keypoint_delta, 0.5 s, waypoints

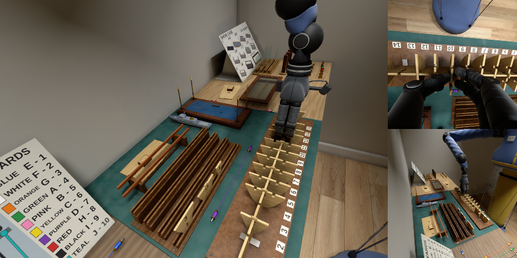R 250 402 493, -6 99 -10, -52 -11 -85, 8, tips 0 -15 176, 15 16 178, -15 16 178. Base. Camera 509, -7 59 80, 99 12 0

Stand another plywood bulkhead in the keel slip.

R499491498506500512494498493t500491501i500503500m500502500 B500500500
